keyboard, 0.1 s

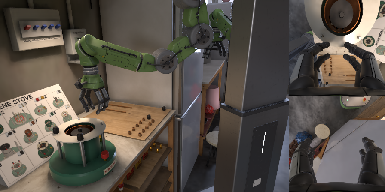R 470 223 1445, 0 100 0, -91 0 -41, 126, tips 18 -74 147, 18 74 147, -18 74 147, -18 -74 147. L -218 326 806, -1 100 -1, -90 0 44, 36, tips 19 26 146, 18 -26 147, -18 -26 147, -18 26 147. Base. Camera 542, -1 33 95, 100 4 0

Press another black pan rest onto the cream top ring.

L> d6 f4 w23 x1
